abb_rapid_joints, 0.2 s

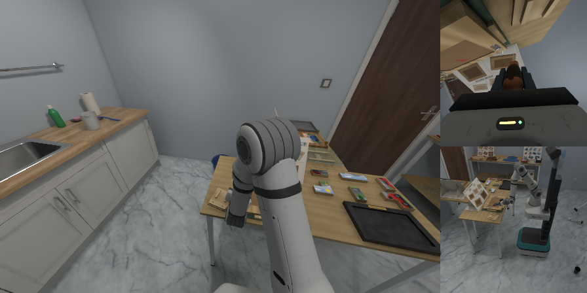R joints -31 30 143 34 -61 13, 534 159 924, 92 -2 -40, 13 96 26, 33. Torso joints 480. Base. Camera 11 166 1531, 82 15 -55, 18 -98 0
MoveAbsJ [-31.2,30.3,143.1,34.2,-61.2,12.5], vmax, fine, tool0;
g_MoveTo 32.6;
Set_torso [480.0];
Set_base [0.0,0.0,0.0];

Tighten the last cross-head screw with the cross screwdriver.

MoveAbsJ [-28.0,25.4,142.5,31.7,-52.0,12.4], vmax, fine, tool0;
g_MoveTo 0.6;
Set_base [-0.2,0.0,0.0];
